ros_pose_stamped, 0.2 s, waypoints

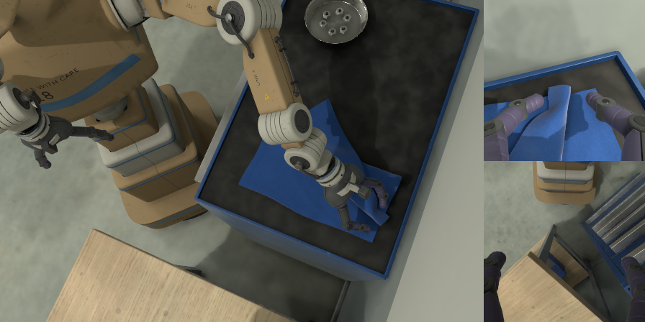R 284 5 1120, 0 0 -100, 0 100 0, 126, tips 0 -74 146, 0 74 147. L 638 530 999, 63 38 -68, 52 -86 0, 46, tips 0 31 146, 0 -31 146. Camera 715 351 1947, -30 -3 -95, 37 92 -15
right_pose: {position: {x: 0.2839, y: 0.0046, z: 1.1204}, orientation: {x: 0.001, y: -1.000, z: 0.001, w: 0.001}}
right_gripper: {position: 0.1261}
right_thumb: {thumb_x: 0.0000, thumb_y: -0.0744, thumb_z: 0.1461}
right_index: {index_x: 0.0000, index_y: 0.0736, index_z: 0.1467}
left_pose: {position: {x: 0.6384, y: 0.5304, z: 0.9990}, orientation: {x: -0.883, y: -0.246, z: -0.385, w: 0.106}}
left_gripper: {position: 0.0455}
left_thumb: {thumb_x: 0.0000, thumb_y: 0.0313, thumb_z: 0.1459}
left_index: {index_x: 0.0000, index_y: -0.0309, index_z: 0.1462}

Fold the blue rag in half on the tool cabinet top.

right_pose: {position: {x: 0.2844, y: 0.0050, z: 1.1201}, orientation: {x: 0.000, y: -1.000, z: 0.000, w: 0.000}}
left_pose: {position: {x: 0.6076, y: 0.5219, z: 1.0488}, orientation: {x: -0.878, y: -0.341, z: -0.322, w: 0.096}}
left_gripper: {position: 0.0398}
left_thumb: {thumb_x: 0.0000, thumb_y: 0.0273, thumb_z: 0.1459}
left_index: {index_x: 0.0000, index_y: -0.0269, index_z: 0.1462}
